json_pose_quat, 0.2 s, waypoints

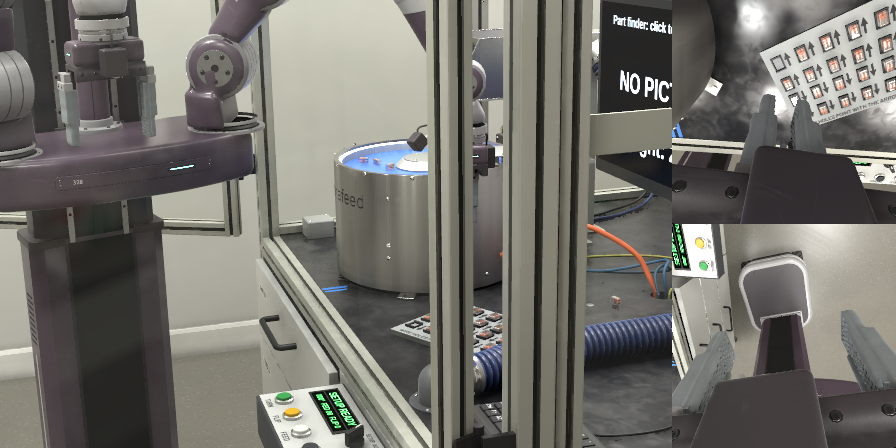R 337 -93 402, 0 0 -100, 0 -100 0, 94. L 299 513 182, 0 0 -100, 94 -35 0, 16. Base. Camera 1789 -535 673, -85 46 -27, 48 88 -4
{"right": {"position": [0.337, -0.093, 0.402], "rotation": [0.001, 1.000, 0.000, -0.001], "gripper": 0.094}, "left": {"position": [0.299, 0.513, 0.182], "rotation": [0.001, 0.820, 0.572, 0.000], "gripper": 0.016}, "base": [0.000, 0.000, 0.000]}

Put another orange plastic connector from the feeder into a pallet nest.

{"right": {"rotation": [0.000, 1.000, 0.000, 0.000]}, "left": {"position": [0.294, 0.515, 0.196], "rotation": [0.001, 0.773, 0.635, -0.001]}}
